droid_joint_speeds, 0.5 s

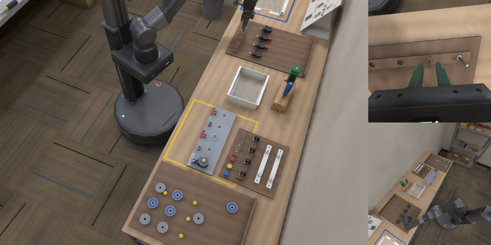R joints -68 63 52 0 64 52, 369 594 850, 0 0 -100, -27 96 0, 26. Torso joints 455. Base. Camera 1028 -820 2189, -32 39 -86, 77 64 0

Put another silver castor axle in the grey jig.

[0.00, 0.05, 0.02, 0.00, -0.07, 0.00, 0.77, 0.000, 0.000, 0.000, 0.000]
